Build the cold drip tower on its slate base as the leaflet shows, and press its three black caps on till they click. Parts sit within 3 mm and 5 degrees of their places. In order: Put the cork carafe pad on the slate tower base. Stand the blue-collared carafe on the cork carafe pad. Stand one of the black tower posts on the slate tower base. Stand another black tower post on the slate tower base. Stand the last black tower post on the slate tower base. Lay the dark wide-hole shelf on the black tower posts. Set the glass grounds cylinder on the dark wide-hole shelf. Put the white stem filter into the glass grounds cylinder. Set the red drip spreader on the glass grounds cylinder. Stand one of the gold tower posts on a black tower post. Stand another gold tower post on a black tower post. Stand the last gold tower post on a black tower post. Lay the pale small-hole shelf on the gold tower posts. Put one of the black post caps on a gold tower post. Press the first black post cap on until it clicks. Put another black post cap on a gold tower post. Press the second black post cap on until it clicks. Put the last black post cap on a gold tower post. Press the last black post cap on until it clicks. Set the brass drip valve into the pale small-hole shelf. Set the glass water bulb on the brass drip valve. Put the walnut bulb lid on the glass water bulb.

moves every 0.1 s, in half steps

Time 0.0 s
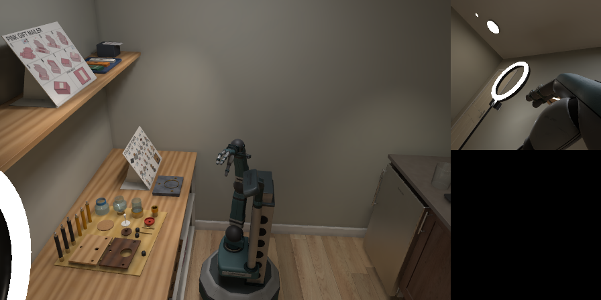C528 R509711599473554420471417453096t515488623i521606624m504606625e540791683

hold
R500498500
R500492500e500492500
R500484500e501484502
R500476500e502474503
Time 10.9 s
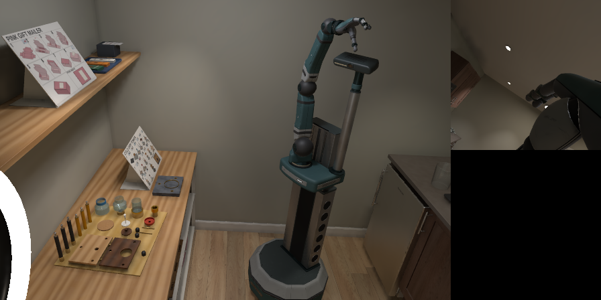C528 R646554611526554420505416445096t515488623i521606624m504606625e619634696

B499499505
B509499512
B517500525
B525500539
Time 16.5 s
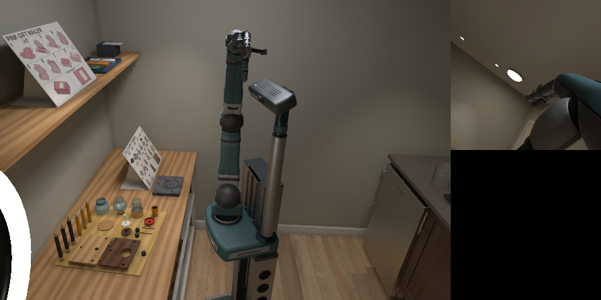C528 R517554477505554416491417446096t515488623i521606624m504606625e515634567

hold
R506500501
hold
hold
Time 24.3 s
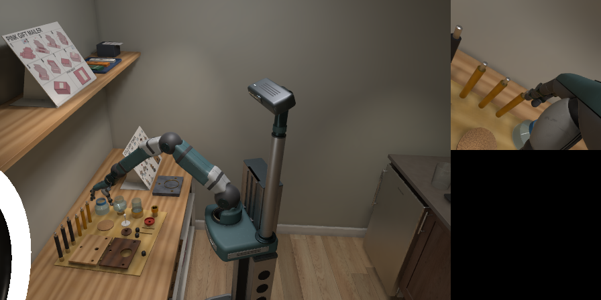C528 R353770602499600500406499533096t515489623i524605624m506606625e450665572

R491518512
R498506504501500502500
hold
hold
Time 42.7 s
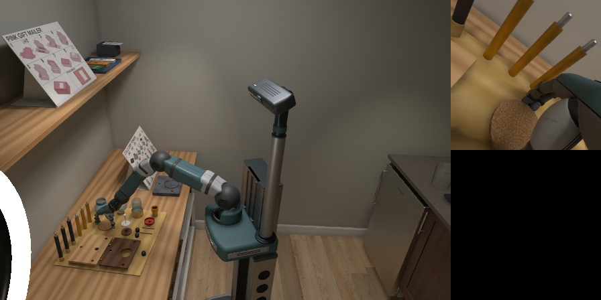C528 R352809602498600501406498533082t515498624i524594625m506596625e437691577

hold
R503478500
R510454503t502513501i499494501
R530432510500502500500
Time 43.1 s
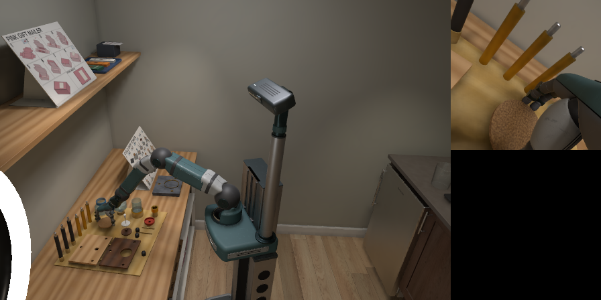C528 R354803603498600501406498533082t515499624i524595625m506596625e439687577

R549420516499504498500
R559414518499506498500
R562412519499508498500
R565416524500508500500
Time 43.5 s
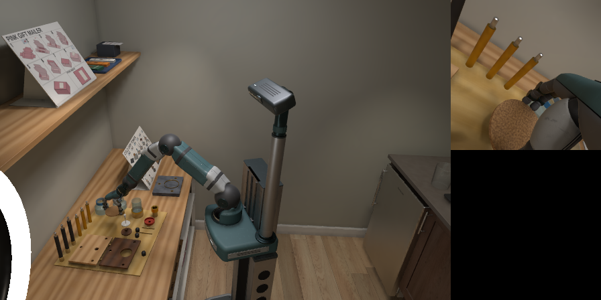C528 R366784607498600501408498538082t516499624i524595625m506596625e449669576

R567420532500510500500
R569434546499512498500t500512501i499493501
R570448560499516498500
R568470574499518498500
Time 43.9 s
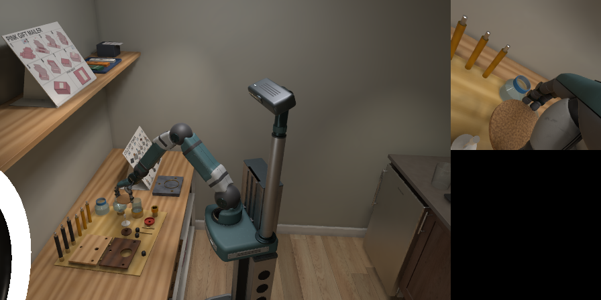C528 R381772616498600501412498547082t516499624i524595625m506596625e461656577

R565490586499520498500
R558508594500520497500
R554520595502520499500
R551528594500520500500
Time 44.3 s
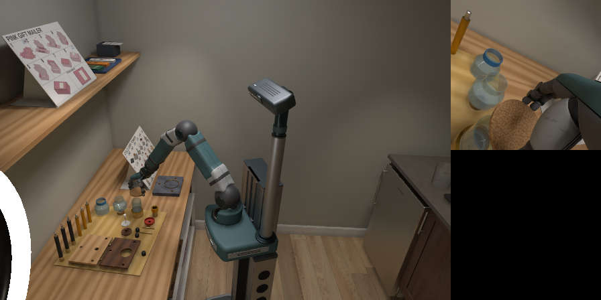C528 R391773633499600501419498558082t516499624i524595625m506596625e466656584

R549530596500520500500
R550530597502518499500
R549530596502518499500t499512501m501495500
R549528596500518500500
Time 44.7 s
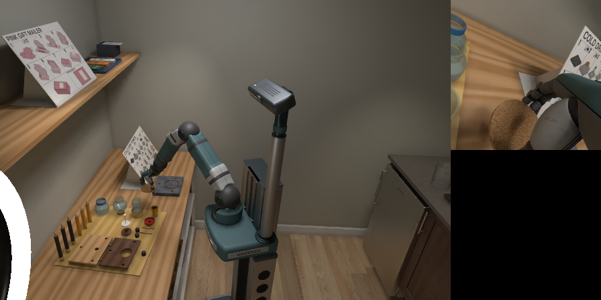C528 R401779652499600501428499569082t516499624i524595625m506596625e467661594

R551530594500518500500
R551530594501518502500
R551528594501518502500
R549528596500516500500
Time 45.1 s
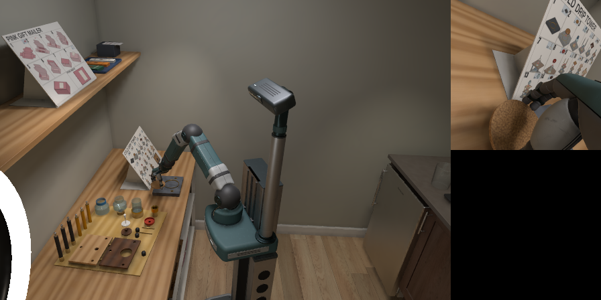C528 R413786675499600501439499579082t515499624i524595625m507596625e470669605

R549530596502516499500
R551530594503516500500
R550528593503516500500
R546528585500514500500
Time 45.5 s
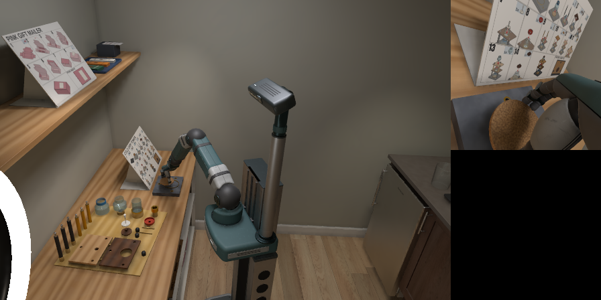C528 R423793694499600501448499586082t515499624i524595625m507596625e474679615

R541528574500512500500
R527530550
R515530524503504500500
R506520508
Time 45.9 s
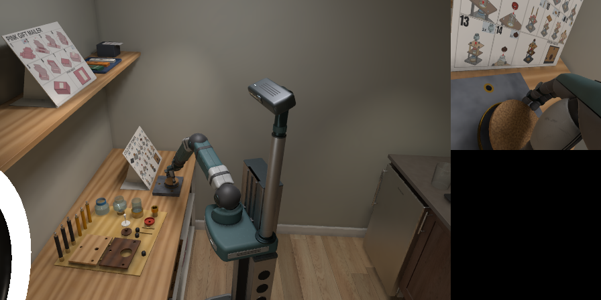C528 R427799703499600501453498588082t515499624i524595625m507596625e476688620

hold
hold
hold
R499502498t502512501
R496506498
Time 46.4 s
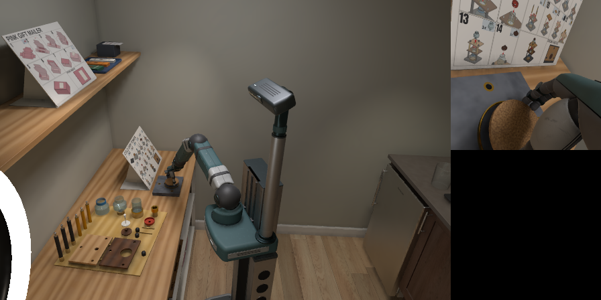C528 R427800703499600502453498588082t515499624i524595625m507596625e476689621

R496510498
R497510500
R498508501500500500500
R500508500
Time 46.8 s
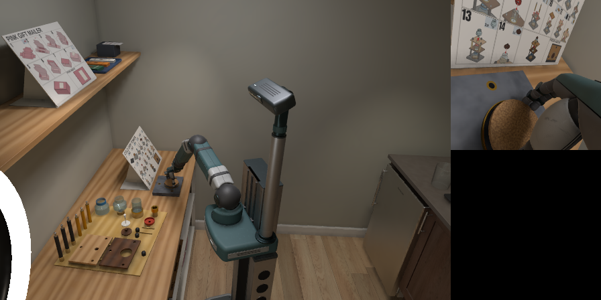C528 R427802703499600502453498588082t516499624i524595625m507596625e476690621

R500510500
hold
hold
hold
Rt500509501i500495501m500496501
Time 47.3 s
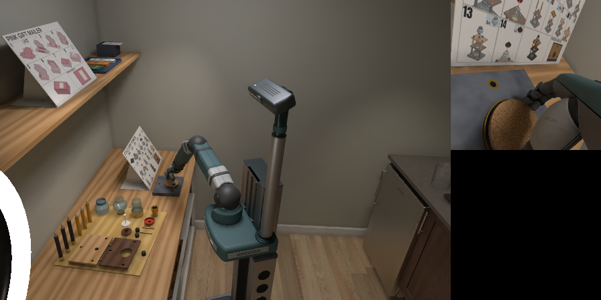C528 R427803703499600502453498588082t516499624i524595625m507596625e475691621

Rt500503500i500498500m500499500
Rt500499500i500501500m500501500
Rt500497500i500503500m500503500
Rt500495500i500505500m500505500
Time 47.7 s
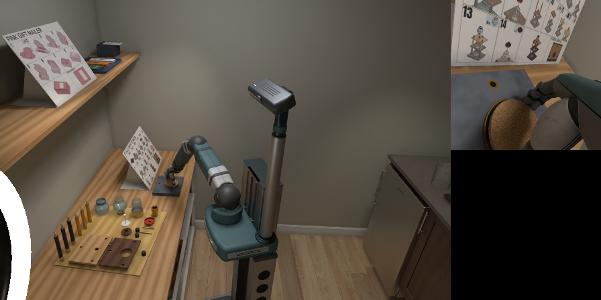C528 R427803703499600502453498588086t516497624i524597625m507598625e475691621

Rt500492500i500507500m500507500
Rt500495500i500504500m500504500
hold
hold
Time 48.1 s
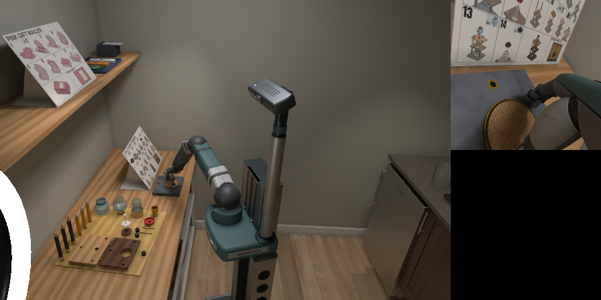C528 R427803703499600502453498588096t516490624i524603625m507604625e475691621

hold
R499478498
R494456495500498500500t499507501i499495500m500495500
R468448474500492500500t499513501i499489500m500488500
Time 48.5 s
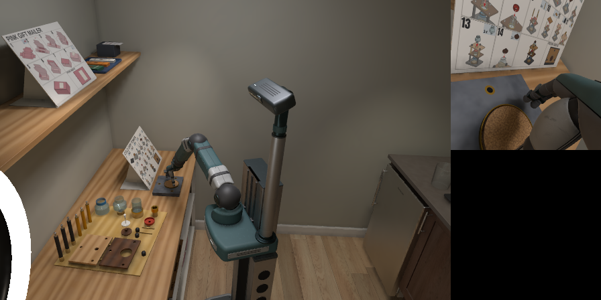C528 R426798703499600502452498588095t516492624i524601626m507602625e476688620

R441452452500488500500t500512500i500489500m500488500
R423458438500484500500t500499500i500501500m499500500
R418464434499482498500t500504500i500499500m500498500
R415472434499482498500t500501500i500499500m500499500
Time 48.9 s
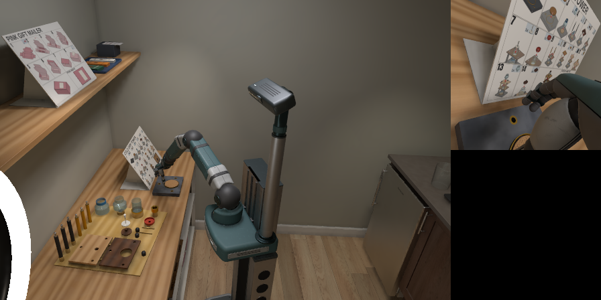C528 R410789689499600502441498581076t515502625i524593626m506593626e470681613

R414478432499482498500t500506500i500496500m500495500
R413480430500482500500t500508500i500496500m500495500
R412480429498484501500
R414482429498484501500t500498500m500499500
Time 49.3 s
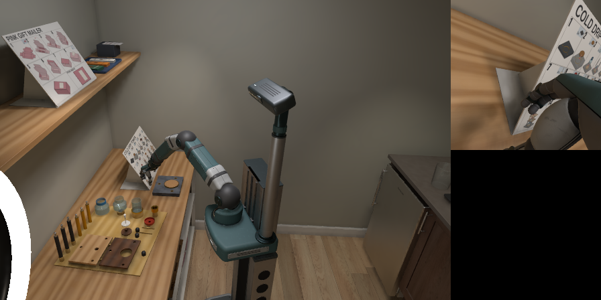C528 R392784675499600501432499573064t515510625i524589626m506588626e463678606

R413482430500482500500
R413482430500482500500
R412482429500482500500
R414482429499484498500
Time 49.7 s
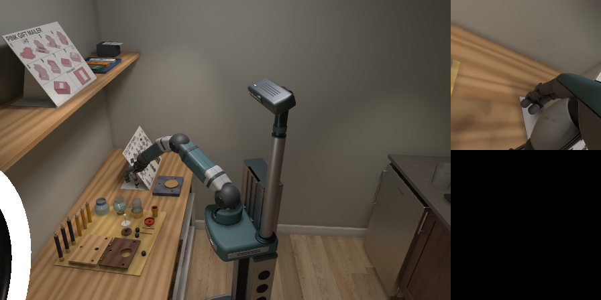C528 R374781661500600501422499563069t515505625i524588626m506589626e456679599

R414482429500484500500
R413482430500484500500
R412484429500484500500
R414492429500484500500
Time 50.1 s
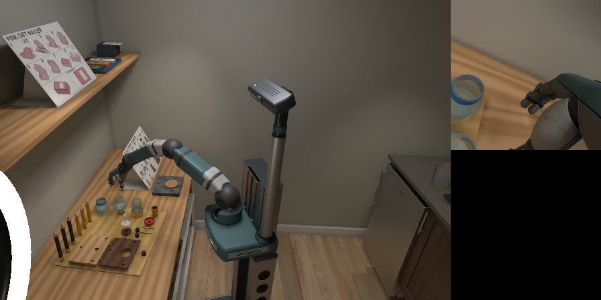C528 R355777647500600500415500553069t515505625i524588626m506589626e449683593

R414500429500486500500
R421510434500486500500
R430518443500488500500
R454526462
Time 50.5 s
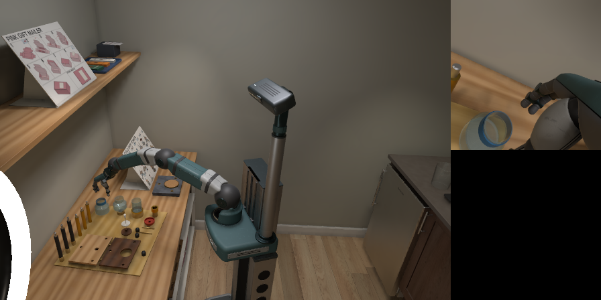C528 R340780634501600500411501545069t515505625i524588626m506589626e441694588

R477528480
R492518493501498502500
hold
R499502498500500500500
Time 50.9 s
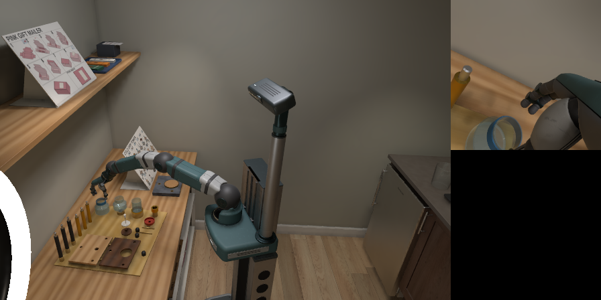C528 R338783633500600500410500544069t515505625i524588626m506589626e439699587

hold
hold
R500512500
R501526502
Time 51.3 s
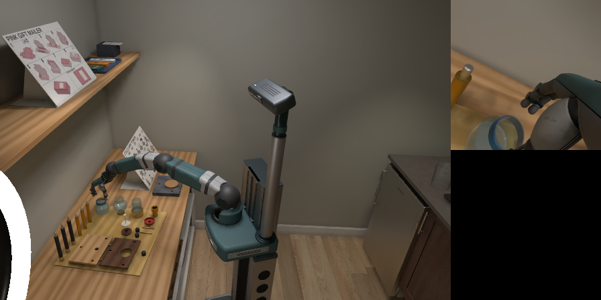C528 R338785633500600500410500544069t515505625i524588626m506589626e439700587

R501536502
R500536500
R500532500
R500524500
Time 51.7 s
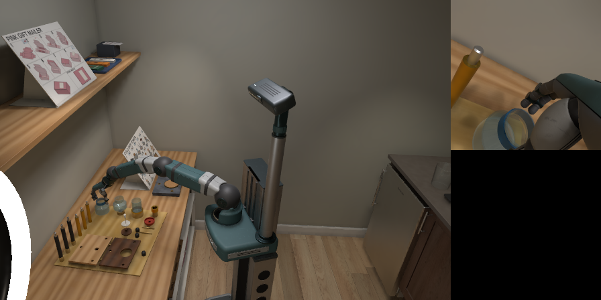C528 R338792633500600500410500544069t515505625i524588626m506589626e438705587

R500514500
R500504500
hold
Rt500501500i500497500m500495500
hold
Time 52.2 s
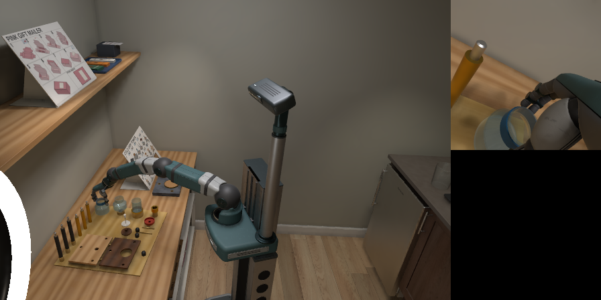C528 R338793633500600500410500544068t515505625i524588626m506587626e438706587

Ri500497500m500495500
Rt500501500i500496500m500495500
Rm500495500
Rt500501500i500496500m500495500
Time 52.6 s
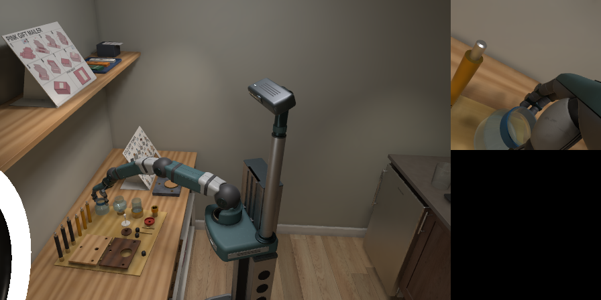C528 R338793633500600500410500544061t515506625i523583626m506581626e438706587

Ri500496500m500500499
Rt500501500i500496500m500501500
Ri500495500
Rt500497499i500495499
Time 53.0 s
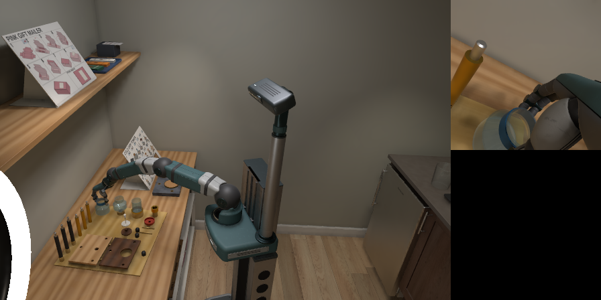C528 R338793633500600500410500544058t515507625i523579626m506581625e438706587

Rt500499500i500499500m500499500
Rt500508500i500497500m500495499
Rt501519499i500492499m500490498
Rt501525497i499488498m500487497
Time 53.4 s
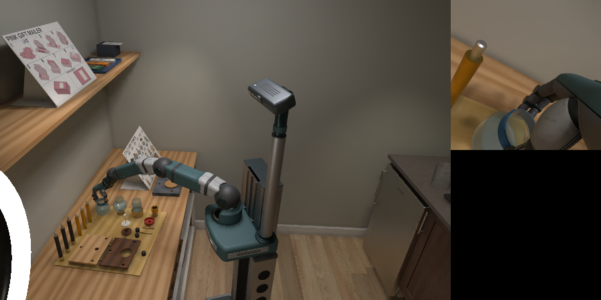C528 R338793633500600500410500544050t515511625i524575626m506576625e438706587

R500500500i499488498
Rt501524496i499485497m500487497
hold
Ri498485497
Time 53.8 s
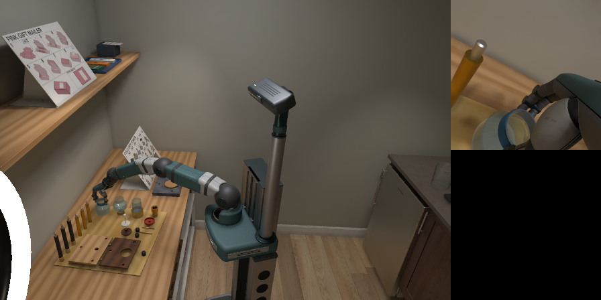C528 R338793633500600500410500544048t515511625i525574625m507574625e438706587

Rt502524496i498486497
hold
hold
R502476503500502500500
R505450514
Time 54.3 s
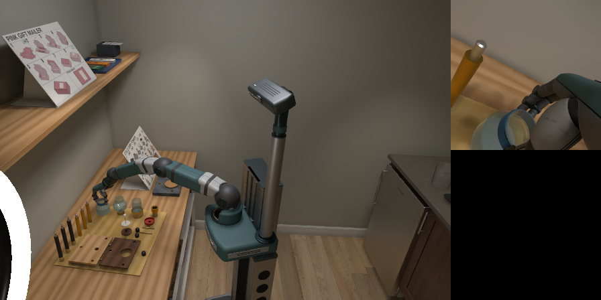C528 R338792633500600500410500545048t515511625i524573625m507574625e439705587

R514426535501506502500
R522416556500510500500
R528410567500510500500
R529410568500510500500
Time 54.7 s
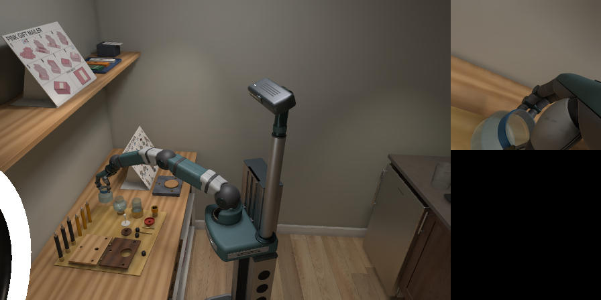C528 R342775643500600500413500549048t515511625i524573625m507574625e442695591

R533414570500512500500
R541418574500512500500
R552432576500512500500t503525496m499489497
R568448577500514500500
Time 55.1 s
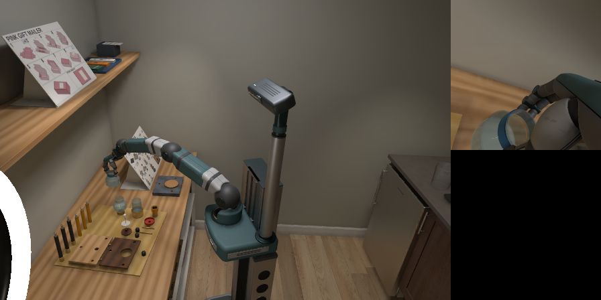C528 R351758658500600500418499557048t515511625i524573625m507574625e448688596

R581472574500516500500
R590492570499516498500
R595512564499516498500
R597526560500516500500
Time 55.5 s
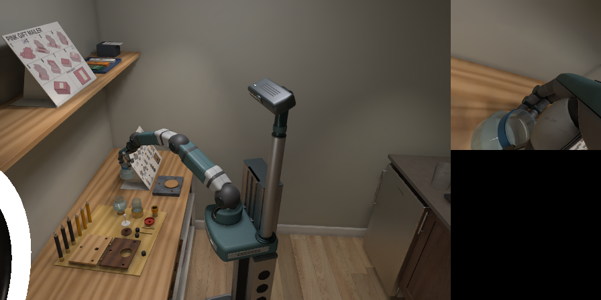C528 R369756673500600500425500566048t516511625i524573625m506574625e457679600

R598534554500516500500
R598538551500514500500
R598538551502514499500
R598538551500516500500
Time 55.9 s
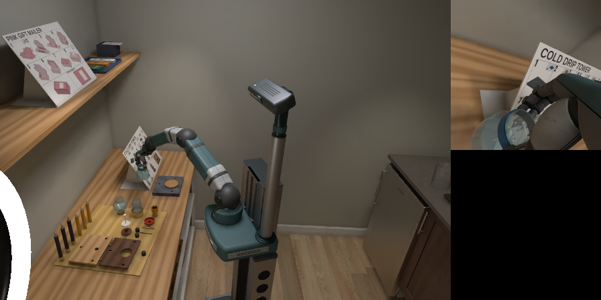C528 R389764684500600500433499574048t516511625i524573625m506574625e465674605

R598536551499518498500
R598538551499516498500
R598538551500516500500
R598538551500518500500
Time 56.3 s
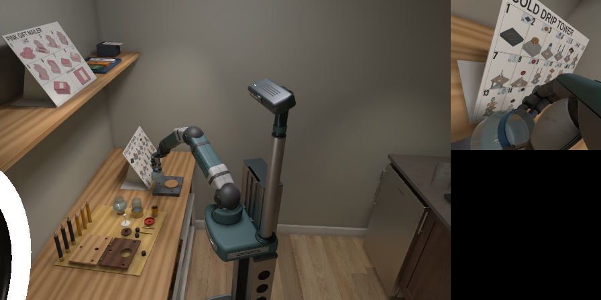C528 R407771693500600500442500581048t516511625i524573625m506574625e472674610

R594536549500516500500
R582536543500514500500
R556536528500510500500
R531534514
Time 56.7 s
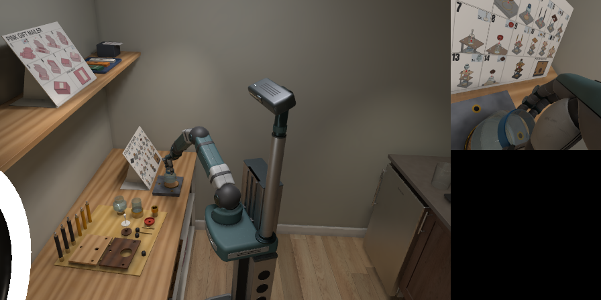C528 R426780702500600500452500588048t516511625i524573625m506574625e478677616

R512520506
hold
hold
R502500499500500500500
